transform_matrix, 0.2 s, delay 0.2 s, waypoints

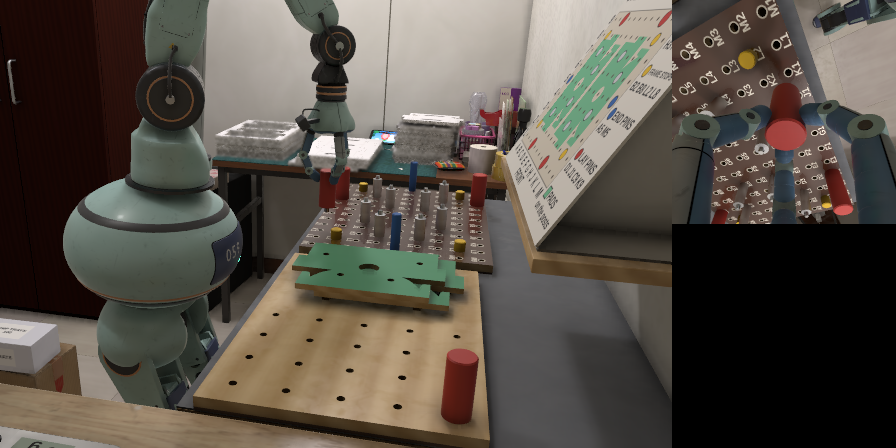R 271 109 1010, 1 -2 -100, -58 81 -2, 27, tips 0 -20 145, 20 12 146, -17 10 146. Base. Camera 500 -1054 1311, -17 93 -32, 98 19 3
matrix: -0.812 -0.584 0.009 0.271 -0.584 0.811 -0.017 0.109 0.003 -0.019 -1.000 1.010; gripper: 0.027; thumb: 0.000 -0.020 0.145; index: 0.020 0.012 0.146; middle: -0.017 0.010 0.146
base: 0.000 0.000 0.000

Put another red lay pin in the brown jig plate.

matrix: -0.811 -0.584 -0.003 0.258 -0.584 0.811 -0.004 0.135 0.005 -0.002 -1.000 0.984; gripper: 0.012; thumb: 0.000 0.007 0.129; index: -0.014 -0.009 0.120; middle: 0.016 -0.010 0.119
